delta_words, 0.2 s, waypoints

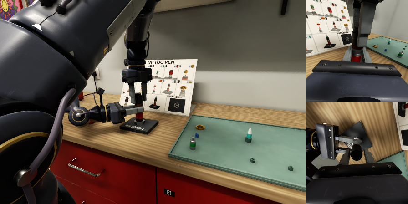R -63 166 605, 0 100 0, 78 0 62, 42. L -62 206 606, 92 0 39, 39 0 -92, 29. Base. Camera 288, -1 29 96, 100 3 0

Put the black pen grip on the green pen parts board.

R right 0 close 40 L right 0 tipaway 0 close 28 B500500500
